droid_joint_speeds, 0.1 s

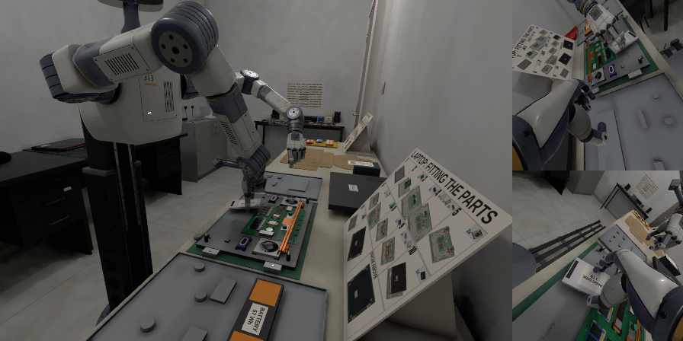R joints 104 4 -147 96 24 23 58, 417 51 30, -6 10 -99, -28 95 11, 53, tips 16 11 124, 23 73 125, 6 86 126, -10 43 56, -22 42 51. L joints 106 67 -131 96 -46 44 107, 495 323 91, 0 0 -100, -27 96 0, 34, tips 15 -13 109, 15 -80 110, 6 -44 75, -10 -40 66, -21 -39 60. Torso joints 714. Base. Camera 694 -665 380, -32 90 -30, 94 34 3

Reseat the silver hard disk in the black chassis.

[-0.04, -0.22, 0.05, -0.38, -0.56, 0.59, 0.20, 0.60, 0.000, 0.000, 0.000, 0.000, 0.000, 0.000, 0.000, 0.000, 0.000, 0.000, 0.000, 0.000, 0.000, 0.000, 0.000, 0.04, 0.00, 0.00, 0.02, -0.02, 0.02, 0.04, 0.65, 0.000, 0.000, 0.000, 0.000, 0.000, 0.000, 0.000, 0.000, 0.000, 0.000, 0.000, 0.000, 0.000, 0.000, 0.000, -0.012, 0.000, 0.000, 0.00]
